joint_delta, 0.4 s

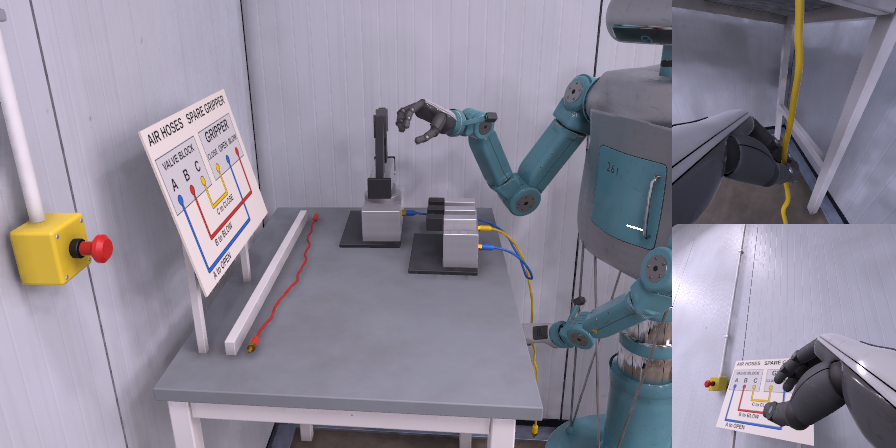R joints 27 16 -2 130 20 -48 43, 556 -189 1212, 75 57 -34, 59 -35 73, 26, tips 15 26 125, 21 67 126, 4 67 125. L joints 25 -7 -99 37 53 13 41, 225 -178 613, -34 -64 -69, -89 47 0, 0, tips 14 -41 125, 20 -48 125, 4 -48 126. Torso joints 333. Base. Camera 1096 1048 1520, -26 -90 -36, -95 29 -5

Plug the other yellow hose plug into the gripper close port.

R500500500500500500500499t500500500 Lt503479493i499511495m501507497 B500500500
